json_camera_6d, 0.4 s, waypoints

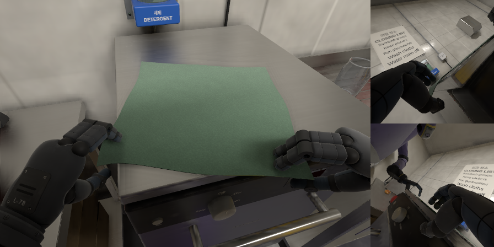R 150 66 275, -76 29 58, -59 -69 -43, 43, tips 17 11 105, 26 70 106, 7 70 106. L -118 47 291, 23 -7 97, -18 98 11, 44, tips 17 -10 106, 26 -70 107, 7 -70 107. Head -15 44. Camera 1353, 0 -72 -70
{"right": {"position": [0.150, 0.066, 0.275], "rotation": [-0.275, 0.665, -0.695, -0.588, -0.688, -0.426], "gripper": 0.043, "thumb": [0.017, 0.011, 0.105], "index": [0.026, 0.070, 0.106], "middle": [0.007, 0.070, 0.106]}, "left": {"position": [-0.118, 0.047, 0.291], "rotation": [0.958, 0.197, -0.208, -0.176, 0.978, 0.114], "gripper": 0.044, "thumb": [0.017, -0.010, 0.106], "index": [0.026, -0.070, 0.107], "middle": [0.007, -0.070, 0.107]}, "head": [-0.261, 0.767]}

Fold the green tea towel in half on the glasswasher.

{"right": {"position": [0.142, 0.064, 0.276], "rotation": [-0.276, 0.665, -0.694, -0.590, -0.687, -0.424], "gripper": 0.044, "thumb": [0.017, 0.010, 0.105], "index": [0.026, 0.070, 0.106], "middle": [0.007, 0.070, 0.106]}, "left": {"position": [-0.115, 0.042, 0.296], "rotation": [0.958, 0.197, -0.207, -0.177, 0.978, 0.112], "gripper": 0.044, "thumb": [0.017, -0.010, 0.106], "index": [0.026, -0.070, 0.107], "middle": [0.007, -0.070, 0.107]}, "head": [-0.263, 0.765]}
